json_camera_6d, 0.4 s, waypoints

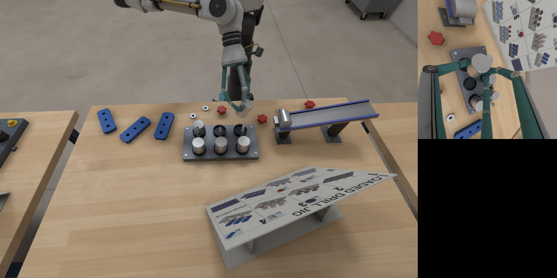R 107 -108 665, 17 93 34, -65 36 -67, 27, tips 0 -53 199, 4 -1 200, -3 -2 199. Base. Camera 679, -3 -54 -84
{"arm": {"position": [0.107, -0.108, 0.665], "rotation": [0.743, 0.108, -0.661, -0.649, 0.360, -0.671], "gripper": 0.027, "thumb": [0.000, -0.053, 0.199], "index": [0.004, -0.001, 0.200], "middle": [-0.003, -0.002, 0.199]}, "base": [0.000, 0.000, 0.000]}

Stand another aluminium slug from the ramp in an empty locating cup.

{"arm": {"position": [0.022, -0.077, 0.719], "rotation": [0.255, 0.339, -0.906, -0.958, 0.214, -0.189], "gripper": 0.059, "thumb": [0.000, -0.027, 0.195], "index": [-0.035, -0.020, 0.177], "middle": [0.035, -0.020, 0.177]}, "base": [0.000, 0.000, 0.000]}
